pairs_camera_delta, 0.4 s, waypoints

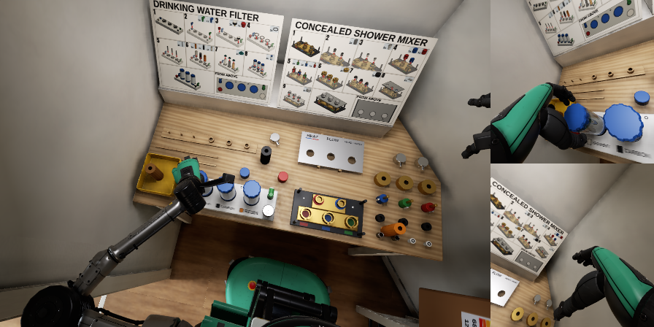R 489 -77 608, 7 12 99, 25 -96 10, 96, tips 15 -12 123, 21 106 124, 4 106 125, -13 107 122, -28 104 102. L -147 45 879, 3 32 95, 35 88 -31, 67, tips 15 -6 124, 24 -87 126, 6 -88 125, -10 -40 66, -22 -39 59. Base. Camera 1023, -1 -32 -95

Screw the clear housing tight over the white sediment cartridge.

R: position x=+0 y=-1 z=+0 | L: position x=+0 y=-1 z=+0 rotation rx=-0.7 ry=-18.7 rz=-52.2 grip=+1 thumb thumb_x=+0 thumb_y=+0 thumb_z=+0 index index_x=+0 index_y=+0 index_z=+0 middle middle_x=+0 middle_y=-1 middle_z=+0 ring ring_x=+0 ring_y=+0 ring_z=+0 little little_x=+0 little_y=+0 little_z=+0 | base forward=+0 left=+0 turn_left=+0.0
